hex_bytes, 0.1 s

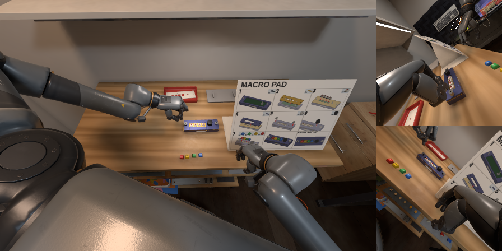R 212 543 189, 1 100 -5, -16 5 99, 31, tips 17 23 123, 26 71 125, 6 71 125, -13 40 67. L -25 521 400, 40 91 5, -91 41 -10, 0, tips 34 -48 86, 23 -37 119, 6 -44 75, -13 -40 67. Head 22 56. Camera 597, 0 83 56, 100 0 0

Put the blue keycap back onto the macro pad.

800800800800800800ACD8008008008008008008008008008008008007E28A67DB800800800FFF800800800800800800800800800800800800800800
